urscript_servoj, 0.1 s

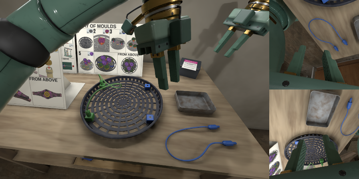R joints 134 29 -104 38 -108 143 27, 643 -281 237, -15 34 -93, -92 -39 0, 34. L joints 123 7 -69 84 -103 124 89, 445 -57 239, -27 -26 -93, 71 -70 -1, 34. Torso joints 150. Base. Head 5 42. Camera 243 7 386, 74 6 -67, 9 -100 0
servoj([2.3384, 0.4996, -1.8219, 0.6658, -1.8860, 2.4913, 0.4744]) # right
rq_move(177) # right
servoj([2.1416, 0.1237, -1.2055, 1.4657, -1.7916, 2.1586, 1.5614]) # left
rq_move(177) # left
set_torso([0.150])
set_base([0.000, 0.000, 0.0000])
set_head([0.0863, 0.7319])

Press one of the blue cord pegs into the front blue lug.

servoj([2.3389, 0.4983, -1.8219, 0.6666, -1.8864, 2.4912, 0.4759]) # right
servoj([2.1406, 0.1262, -1.2042, 1.4687, -1.7915, 2.1577, 1.5625]) # left
set_base([-0.010, -0.017, -0.0948])
